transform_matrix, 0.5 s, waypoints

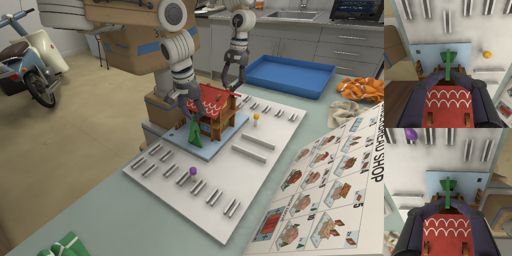R 379 -242 148, 1 16 -99, -100 1 -1, 2, tips 0 -10 144, 0 8 145. L 381 -8 150, -4 -17 -98, 100 0 -4, 1, tips 0 9 145, 0 -9 146. Base. Camera 736 -660 528, -52 60 -61, 78 62 -7
right matrix: -0.012 -1.000 0.010 0.379 -0.987 0.014 0.162 -0.242 -0.162 -0.008 -0.987 0.148; gripper: 0.002; thumb: 0.000 -0.010 0.144; index: 0.000 0.008 0.145
left matrix: -0.003 0.999 -0.042 0.381 0.985 -0.004 -0.174 -0.008 -0.174 -0.042 -0.984 0.150; gripper: 0.001; thumb: 0.000 0.009 0.145; index: 0.000 -0.009 0.146
base: 0.000 0.000 0.000

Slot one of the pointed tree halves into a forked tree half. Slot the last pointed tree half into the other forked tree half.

right matrix: -0.012 -1.000 0.012 0.378 -0.987 0.014 0.162 -0.243 -0.162 -0.010 -0.987 0.145; gripper: 0.000; thumb: 0.000 0.008 0.134; index: 0.000 -0.020 0.128
left matrix: -0.003 0.999 -0.041 0.381 0.985 -0.005 -0.174 -0.008 -0.174 -0.041 -0.984 0.147; gripper: 0.000; thumb: 0.000 -0.012 0.134; index: 0.000 0.025 0.124
